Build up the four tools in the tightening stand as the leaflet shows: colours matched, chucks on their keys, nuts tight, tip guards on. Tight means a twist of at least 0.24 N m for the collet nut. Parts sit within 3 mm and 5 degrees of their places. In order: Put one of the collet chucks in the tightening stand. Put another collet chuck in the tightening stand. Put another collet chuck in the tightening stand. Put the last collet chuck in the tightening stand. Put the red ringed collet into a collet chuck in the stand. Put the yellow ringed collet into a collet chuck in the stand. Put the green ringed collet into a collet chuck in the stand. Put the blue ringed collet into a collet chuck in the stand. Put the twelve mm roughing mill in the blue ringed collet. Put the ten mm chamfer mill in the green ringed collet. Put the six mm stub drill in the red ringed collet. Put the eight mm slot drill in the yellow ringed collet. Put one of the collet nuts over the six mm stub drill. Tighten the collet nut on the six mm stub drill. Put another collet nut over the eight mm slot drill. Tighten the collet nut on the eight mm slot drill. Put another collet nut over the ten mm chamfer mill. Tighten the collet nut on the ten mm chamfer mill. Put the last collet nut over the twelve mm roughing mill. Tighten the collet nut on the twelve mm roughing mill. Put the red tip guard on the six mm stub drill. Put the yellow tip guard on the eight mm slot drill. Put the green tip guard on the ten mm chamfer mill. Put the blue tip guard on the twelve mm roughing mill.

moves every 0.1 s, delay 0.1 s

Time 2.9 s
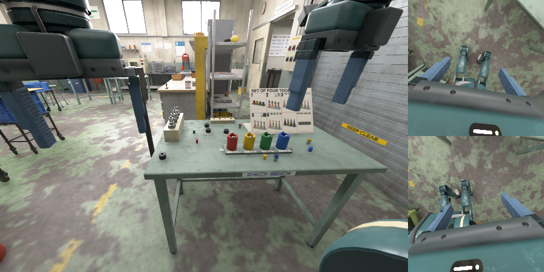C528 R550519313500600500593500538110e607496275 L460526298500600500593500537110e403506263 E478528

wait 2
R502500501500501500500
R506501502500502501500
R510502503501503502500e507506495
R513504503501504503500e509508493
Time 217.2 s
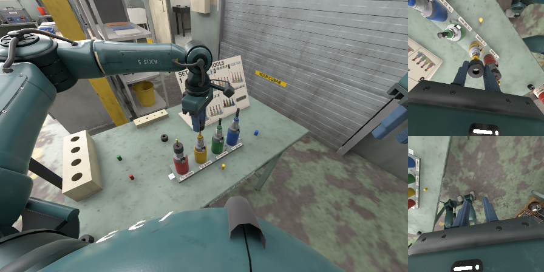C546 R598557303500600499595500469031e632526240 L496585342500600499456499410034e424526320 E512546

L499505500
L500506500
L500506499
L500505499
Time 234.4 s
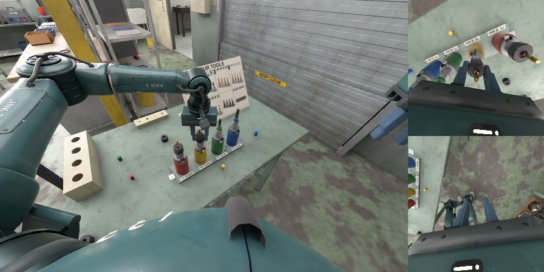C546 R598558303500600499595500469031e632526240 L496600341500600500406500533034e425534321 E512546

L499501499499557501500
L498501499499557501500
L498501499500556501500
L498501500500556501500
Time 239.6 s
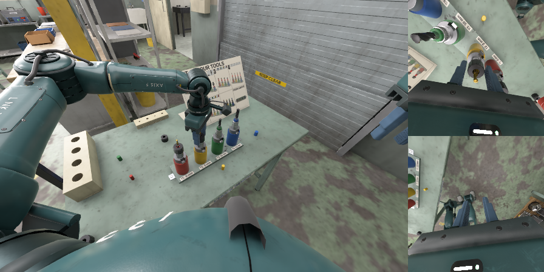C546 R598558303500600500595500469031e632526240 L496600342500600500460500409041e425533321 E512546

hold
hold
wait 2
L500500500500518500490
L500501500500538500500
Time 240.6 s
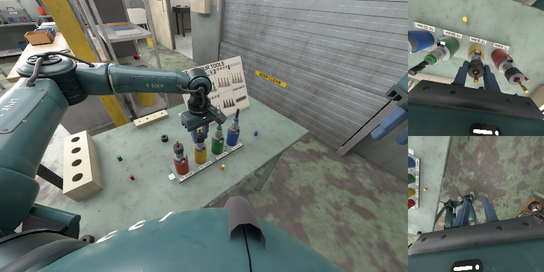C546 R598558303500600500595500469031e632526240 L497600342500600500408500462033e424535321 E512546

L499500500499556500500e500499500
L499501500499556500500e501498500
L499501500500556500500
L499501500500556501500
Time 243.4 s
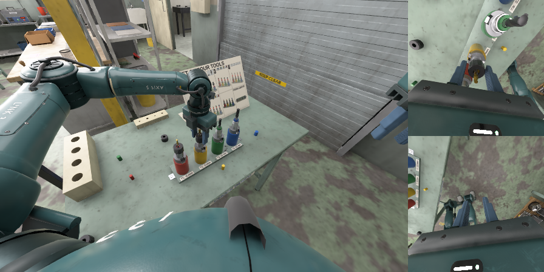C546 R598557303500600500595500469031e632526240 L496600342500600500590500457042e424537321 E512546

L500500500500443500500e500496500
L499500500501443500500
L500500500501444500500
L500501499500444500500
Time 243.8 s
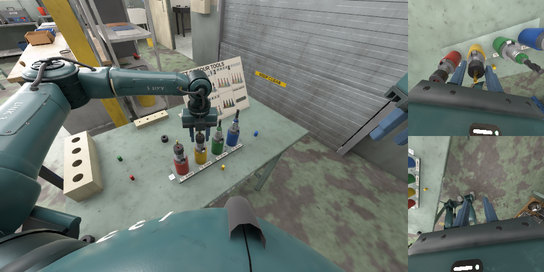C546 R598558303500600499595500469031e632526240 L495601342499600501596500529042e425537321 E512546

L500500500500444500500
L500500500500443500500
L500500500500443500500e501496500
L500500500501444500500
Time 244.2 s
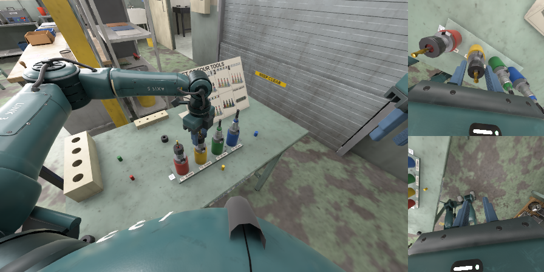C546 R598558303500600499595500469031e632526240 L495601341499600500543501590042e425536321 E512546

L500499500501444500500
L500500500500444500500
L500500500500444500500
L500500500500443500500
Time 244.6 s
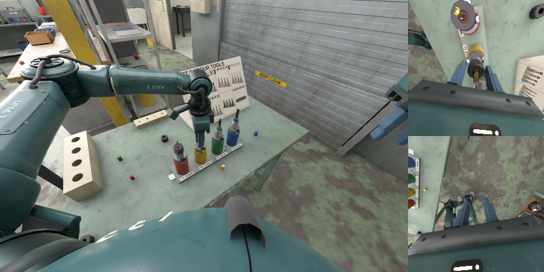C546 R598558303500600500595500469031e632526240 L496600341499600500463500593042e425536321 E512546

L500500499500443500500
L500501500500444500500e501496500
L500500500501444500500
L500499500501443500500
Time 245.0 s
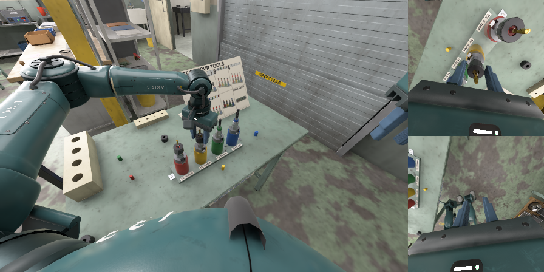C546 R598558303500600499595500469031e632526240 L496600341499600499406500535042e425534321 E512546

L500499500500443500500
L500500500500444500500
L500500500500444500500
L500500500500445500500
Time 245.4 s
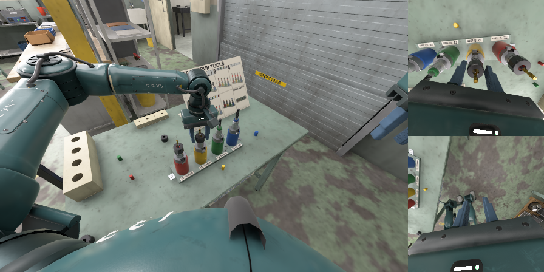C546 R598558303500600500595500469031e632526240 L496600341500600500417500445042e424534321 E512546

L500500500500452500500e501496500
L500500500500461500500
L500499500500478500500
L500500500500492500500
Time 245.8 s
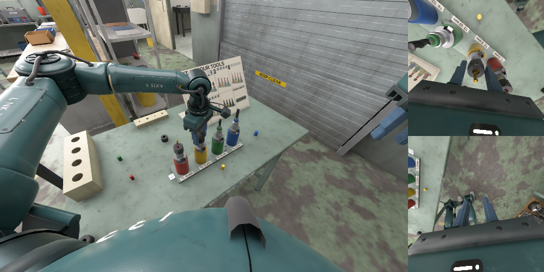C546 R598558303500600500595500469031e632526240 L496600342500600500457500410042e424533321 E512546

hold
L500500500500500500482
hold
L500500500
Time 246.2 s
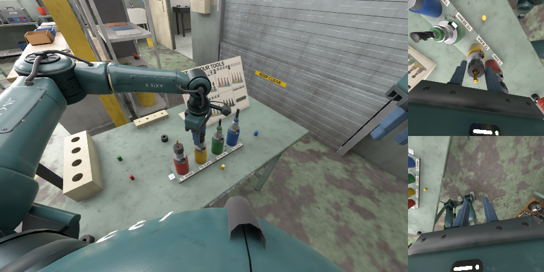C546 R598558303500600499595500469031e632526240 L496600342500600500460500408034e424533321 E512546

hold
hold
hold
L500500500500518500500
L500500500500537500500
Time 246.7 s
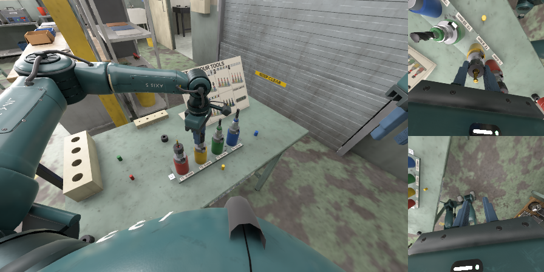C546 R598558303500600499595500469031e632526240 L496600342500600500451500413034e424534321 E512546

L500500500500548500500
L500500499500551500500
L500500499500554500500
L500501499499554500500
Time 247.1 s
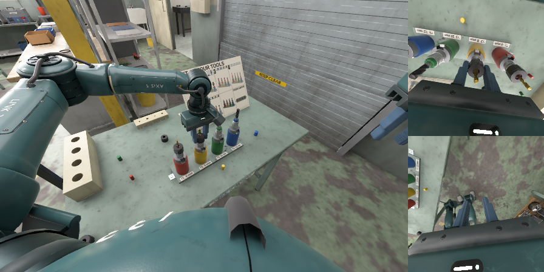C546 R598558303500600499595500469031e632526240 L496600341500600500405500468034e424535321 E512546

L499501499499554501500e500499500
L499501499500554500500e501498500
L499501499500555500500
L499501500500555501500
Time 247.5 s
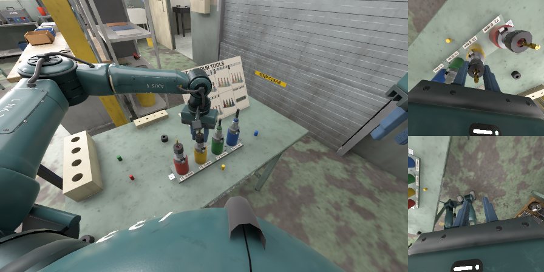C546 R598557303500600499595500469031e632526240 L496599341500600500411500546033e425534321 E512546

L499501500500554501500
L499501500500554501500
L499501500500554501500
L499501500500554501500
